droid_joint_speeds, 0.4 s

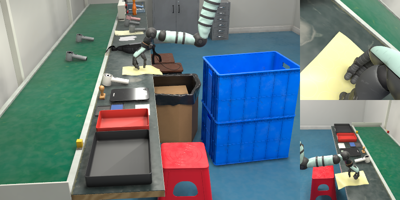R joints 4 8 99 -13 -79 8, 487 2 28, -16 0 -99, 99 2 -16, 24, tips 15 27 124, 22 66 125, 5 67 125, -13 68 122, -32 68 109. Torso joints 267. Base. Camera 463 2209 792, -1 -91 -42, -100 3 -4

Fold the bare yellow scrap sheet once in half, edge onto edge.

[-0.02, -0.01, -0.07, 0.10, 0.08, -0.09, 0.74, -0.004, -0.021, 0.007, 0.002, 0.015, 0.005, 0.000, 0.008, 0.002, 0.000, 0.000, 0.000, 0.000, 0.000, 0.000, 0.000, 0.000, 0.000, 0.000]
